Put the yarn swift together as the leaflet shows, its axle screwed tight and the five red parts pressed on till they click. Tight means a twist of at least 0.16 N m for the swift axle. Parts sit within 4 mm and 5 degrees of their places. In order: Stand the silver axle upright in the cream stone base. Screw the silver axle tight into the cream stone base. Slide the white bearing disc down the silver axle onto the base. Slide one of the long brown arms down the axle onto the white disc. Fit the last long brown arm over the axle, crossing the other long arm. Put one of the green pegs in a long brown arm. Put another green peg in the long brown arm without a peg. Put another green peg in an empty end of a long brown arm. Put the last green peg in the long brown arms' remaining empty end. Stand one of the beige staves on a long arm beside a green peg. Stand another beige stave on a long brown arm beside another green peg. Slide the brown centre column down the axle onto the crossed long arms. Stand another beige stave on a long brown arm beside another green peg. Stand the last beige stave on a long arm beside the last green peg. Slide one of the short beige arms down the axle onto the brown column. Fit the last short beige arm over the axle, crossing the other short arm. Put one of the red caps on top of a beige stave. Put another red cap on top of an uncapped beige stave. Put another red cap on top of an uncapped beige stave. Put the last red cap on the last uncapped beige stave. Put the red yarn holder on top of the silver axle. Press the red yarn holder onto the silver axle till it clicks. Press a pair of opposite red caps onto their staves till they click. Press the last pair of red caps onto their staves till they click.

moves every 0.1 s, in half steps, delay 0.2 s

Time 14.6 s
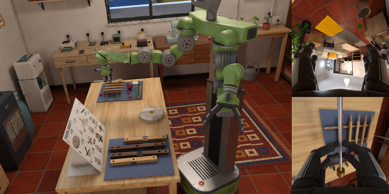C530 R411708698501594534502466594004t518491646i518511646m482510646r482490646e489652676 L571662463470570435591500458126t518574647i518426647m482426647r482574647e597687541

R505458504e491450489 L504456505e493460490
R506456502e491450489 L504456505e493458490
R506456502e491448489 L504456505e493458490
R503456502e489448487 L504454505e491458489
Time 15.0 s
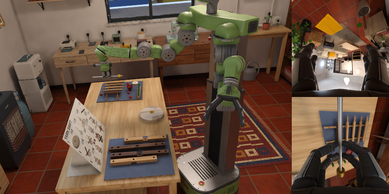C530 R411699698501594534502466594004t518491646i518511646m482510646r482490646e490643676 L571653463470570435591500458126t518574647i518426647m482426647r482574647e597678541

R505458504e488450489 L504458505e491460489
R505458504e491452489 L502458504e491462489
R506464502e491456489 L501464506e491466491
R503472502e489460487 L503470507e492470494
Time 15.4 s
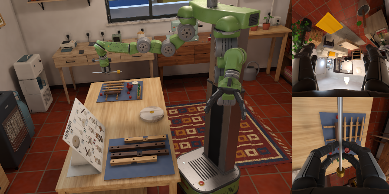C530 R411690698501594534502466594004t518491646i518511646m482510646r482490646e490634676 L571645463470570435591500458126t518574647i518426647m482426647r482574647e597669541

R503484502e489472487 L504482505e492482494
Re489482487 L504492505e491494491
R506500502 Le494500488
hold
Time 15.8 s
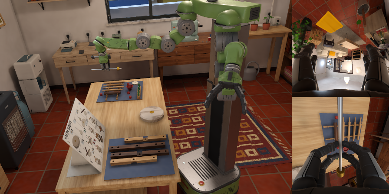C530 R411687698501594534502466594004t518491646i518511646m482510646r482490646e489629676 L571641463470570435591500458126t518574647i518426647m482426647r482574647e597664542

hold
R520506490500500503500e511524481
R536514477501500508500
R552524461501502516500
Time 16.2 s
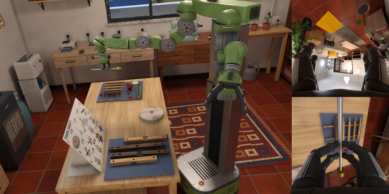C530 R412687697500594534502466594004t518491646i518511646m482510646r482490646e491631676 L571641463470570435591500458126t518574647i518426647m482426647r482574647e597664542

R561526453501506523500
R569532441502508531500
R574536435504510540500
R579540428503512544500
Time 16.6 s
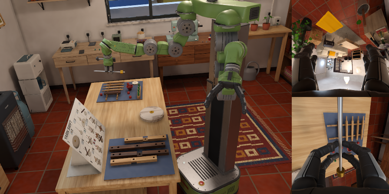C530 R423692687485592535511466593004t518491646i518511646m482510646r482490646e510648670 L571641463470570435591500458126t518574647i518426647m482426647r482574647e597664542

R587540424504514550500
R593536419506516553500
R601528418507516555500t500517491r500520490
R603518419509514553500
